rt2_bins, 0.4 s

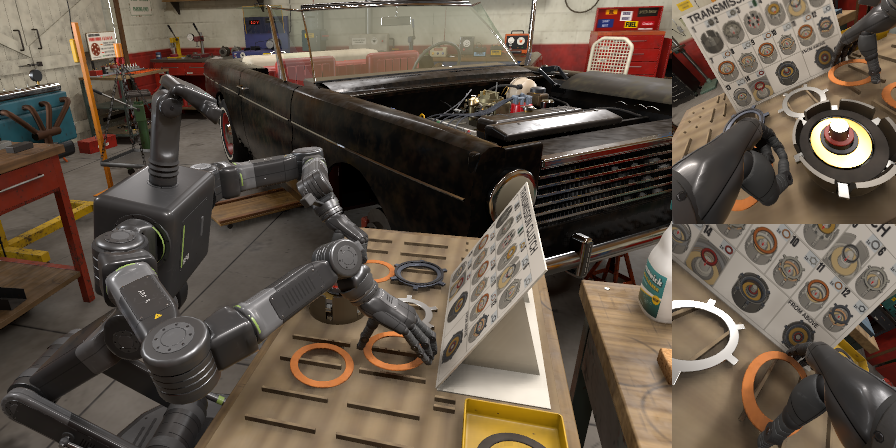R 602 -237 44, 1 2 -100, 100 -8 1, 96, tips 15 -19 120, 22 113 121, 4 113 122, -13 109 120, -28 104 102. L 490 34 62, -6 -30 -95, -98 18 0, 0, tips 17 -40 106, 19 -50 107, 7 -44 68, -10 -41 60, -21 -41 55. Base. Camera 589 -1014 642, -11 91 -40, 99 11 -3

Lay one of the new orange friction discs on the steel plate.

0 136 178 128 130 127 131 0 128 128 128 128 128 128 128 128 128 128 128 128 128 128 128 128 128 128 128 128 128 255 128 128 128 128 128 128 128 128 128 128 128 128 128 128 128 128 128 128
